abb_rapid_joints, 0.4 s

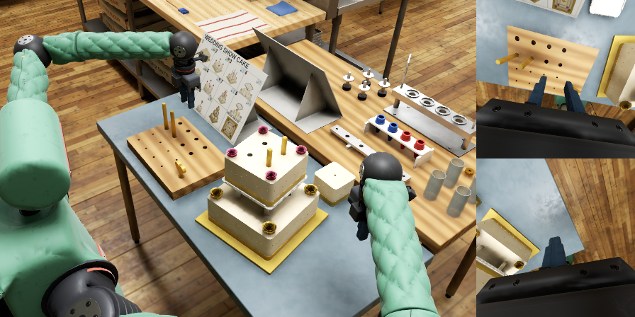R joints 114 61 -103 112 -77 93 -115, 697 -343 265, 0 0 -100, -26 -97 0, 0. L joints 111 70 -99 116 101 -96 46, 658 409 248, 0 0 -100, 0 -100 0, 36. Torso joints 539. Base. Camera 16 -749 1151, 45 60 -66, 81 -59 1
T_ROB_R: MoveAbsJ [114.4,61.5,-103.2,112.2,-76.6,92.9,-115.2], vmax, fine, tool0;
T_ROB_R: g_MoveTo 0.0;
T_ROB_L: MoveAbsJ [110.9,70.2,-99.2,115.9,100.5,-95.7,45.6], vmax, fine, tool0;
T_ROB_L: g_MoveTo 35.8;
Set_torso [538.5];
Set_base [0.0,0.0,0.0];

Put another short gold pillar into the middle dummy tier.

T_ROB_R: MoveAbsJ [114.4,61.4,-103.2,112.1,-76.6,92.9,-115.2], vmax, fine, tool0;
T_ROB_L: MoveAbsJ [107.3,77.7,-99.3,114.4,96.3,-95.2,36.5], vmax, fine, tool0;
